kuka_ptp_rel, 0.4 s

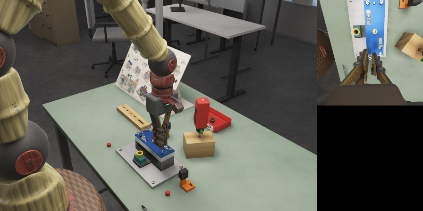R joints 1 -3 38 109 0 37 -83, 460 -4 132, -1 0 -100, 99 -13 -1, 10. Torso joints 255. Camera -100 -562 735, 60 61 -51, 71 -70 0

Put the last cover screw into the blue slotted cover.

PTP_REL {A1 0.03, A2 0.23, A3 0.20, A4 -0.02, A5 -0.01, A6 -0.42, A7 -0.03}
GRIP(7.3)
